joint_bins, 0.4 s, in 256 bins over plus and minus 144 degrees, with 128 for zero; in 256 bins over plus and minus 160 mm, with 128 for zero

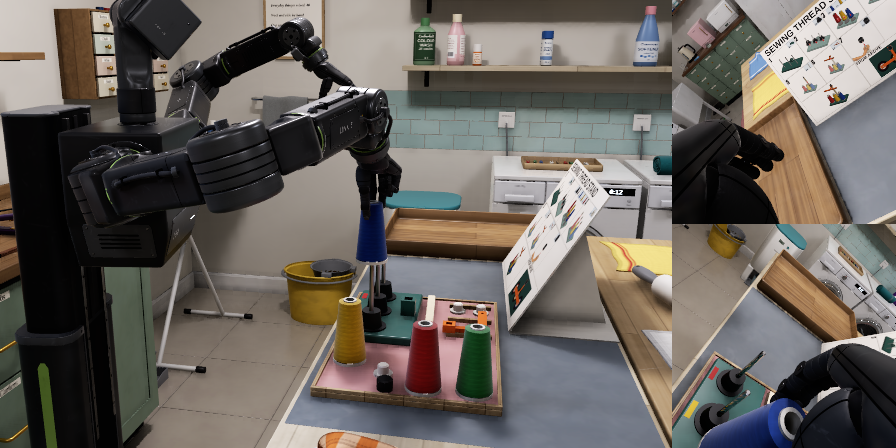R joints 107 46 -90 110 109 -60 -5, 462 -62 241, 0 0 -100, 34 94 0, 31, tips 13 17 104, 20 61 105, 5 62 105, -8 35 47, -18 35 42. L joints 30 113 1 110 110 -76 19, 392 412 366, 0 0 -100, -100 0 0, 81, tips 13 10 103, 18 -89 104, 3 -90 105, -11 -90 102, -24 -88 86. Torso joints 704. Base. Camera 436 -1170 500, -3 97 -25, 100 3 0

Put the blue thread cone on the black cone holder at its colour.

123 129 124 130 122 134 128 51 128 128 128 128 128 128 128 128 128 128 128 128 128 128 128 128 128 128 128 128 128 128 255 128 128 128 128 128 128 128 128 128 128 128 128 128 128 128 128 128 128 128
